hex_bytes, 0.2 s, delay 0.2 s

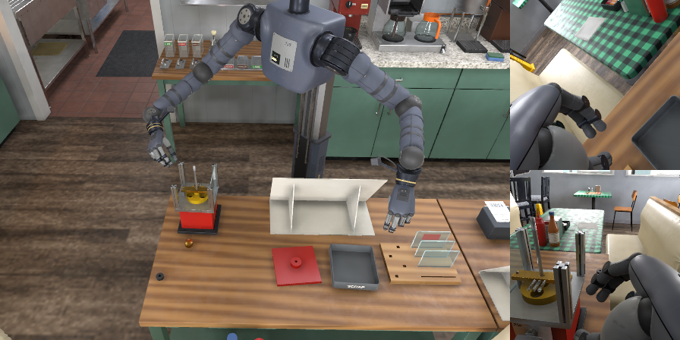R -324 1001 1220, 56 74 -37, -23 -28 -93, 41, tips 15 19 124, 24 75 125, 6 75 125, -10 40 66, -21 39 60. L 443 949 847, 0 100 0, 31 0 95, 23, tips 15 -28 124, 24 -66 126, 7 -65 125, -10 -40 66, -21 -39 60. Base. Camera 2000, 1 65 76, 100 -1 0

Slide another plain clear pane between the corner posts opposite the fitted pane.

80080080080080080092C8008008008008008008008008008008008008008008005E488A8C6803804737C3A800800800800800800800800800800800800800800800800800800
